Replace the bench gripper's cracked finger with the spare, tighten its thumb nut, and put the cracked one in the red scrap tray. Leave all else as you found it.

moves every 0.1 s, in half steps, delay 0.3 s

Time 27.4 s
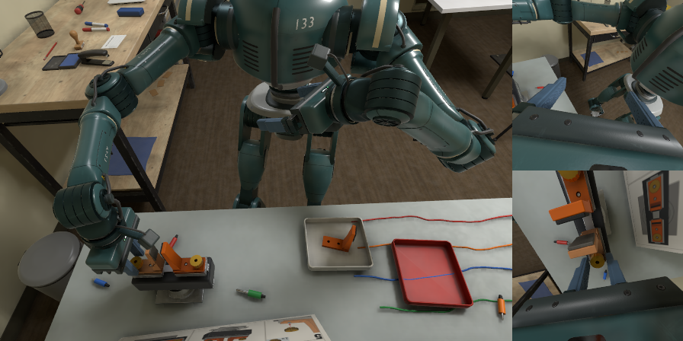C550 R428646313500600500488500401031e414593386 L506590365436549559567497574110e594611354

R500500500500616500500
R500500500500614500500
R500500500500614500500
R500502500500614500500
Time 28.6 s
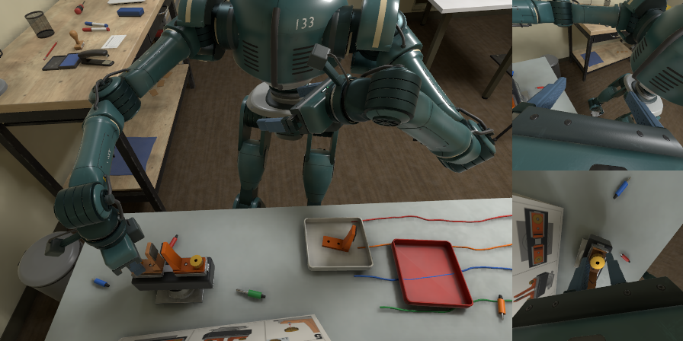C550 R428647313500600500451500587031e414596386 L506590365436549559567497574110e594611354

R500502500500614500500
R500500500500606500500
R500498500500570500500
R500500500
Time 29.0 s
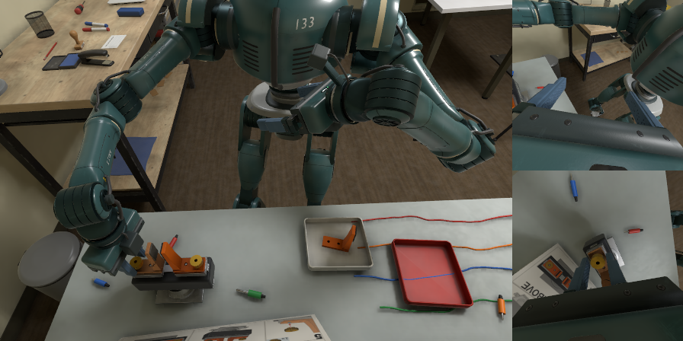C550 R428647313500600500532500595031e415597386 L506590365436549559567497574110e594611354

hold
R500500500500500500469
hold
hold
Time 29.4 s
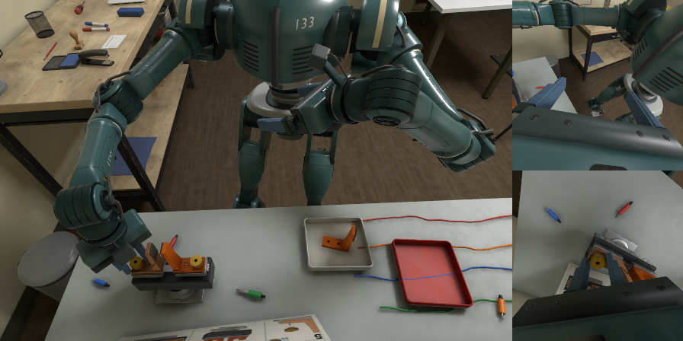C550 R428647313500600500575500566031e415598386 L506590365436549559567497574110e594611354

R500500500
R500500500500492500500
R500500500500452500500
R500500500500410500500
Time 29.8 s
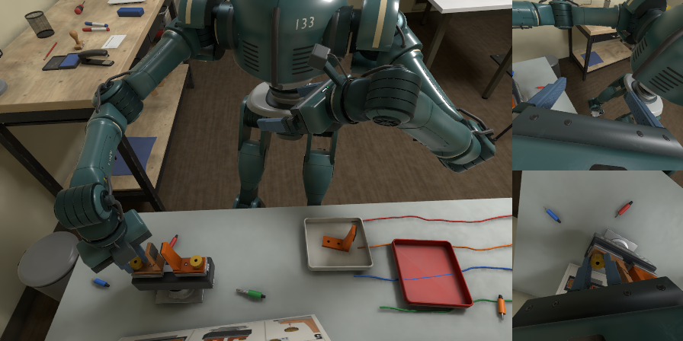C550 R428647313500600500575500566023e415598386 L506590365436549559567497574110e594611354

R500500500500390500500
R500498500500386500500
R500498500500384500500
R500498500500384500500
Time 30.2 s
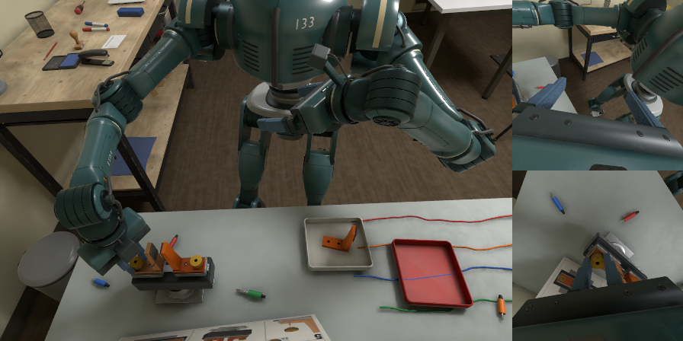C550 R428647313500600500558500581023e415597386 L506590365436549559567497574110e594611354

R500498500500384500500
R500498500500384500500
R500498500500386500500
R500498500500386500500
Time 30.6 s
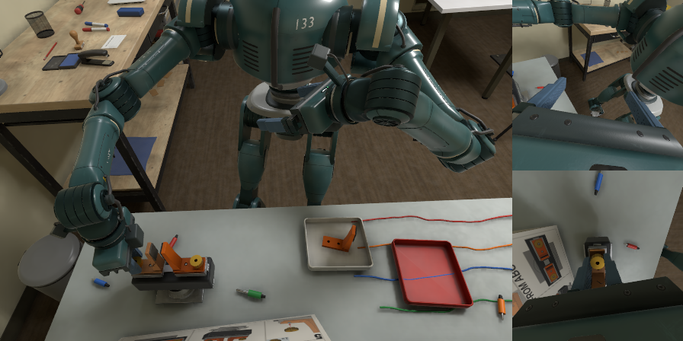C550 R428647313500600500469500595023e414596386 L506590365436549559567497574110e594611354

R500498500500386500500
R500498500501384502500
R500496500500384500500
R500496500500384500500
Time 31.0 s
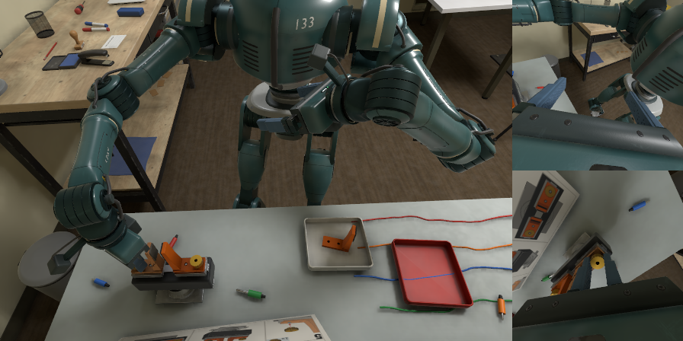C550 R428647313500600500409500541023e414595386 L506590365436549559567497574110e594611354

R500496500498384501500
R500496500500386500500
R500496500500386500500
R500496500498384501500
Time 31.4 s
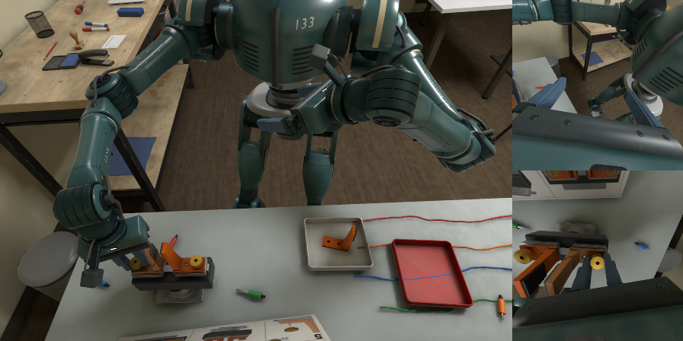C550 R428647313500600500409500459023e413593386 L506590365436549560567497574110e594611354

R500496500500384500500
R500496500500384500500
R500496500498384501500
R500494500500384500500
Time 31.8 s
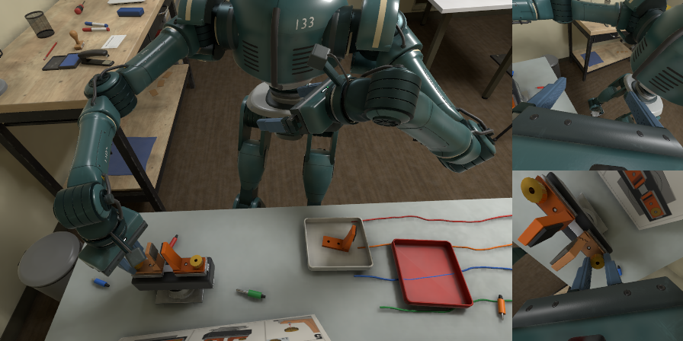C550 R428647313500600500469500405023e413592386 L506590365436549560567497574110e594611354

R500494500500386500500
R500494500498386501500
R500494500498384501500
R500494500500392500500
